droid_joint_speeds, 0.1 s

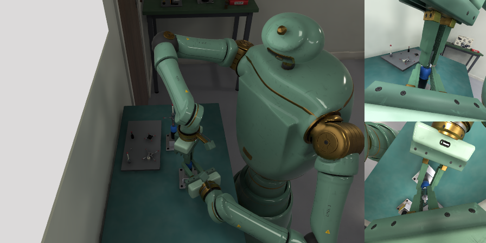R joints 118 13 -107 105 -100 88 115, 406 -6 125, 0 0 -100, 80 60 0, 12. L joints 30 35 -43 114 117 -47 131, 406 -7 92, 8 -99 -10, -100 -8 0, 24. Torso joints 311. Base. Camera 665 535 895, -29 -65 -70, -91 41 -1

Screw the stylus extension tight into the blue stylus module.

[0.00, 0.00, 0.00, 0.00, 0.00, 0.00, 0.00, 1.00, 0.00, 0.00, 0.00, 0.00, 0.00, 0.00, 0.00, 1.00, 0.000, 0.000, 0.000, 0.00]
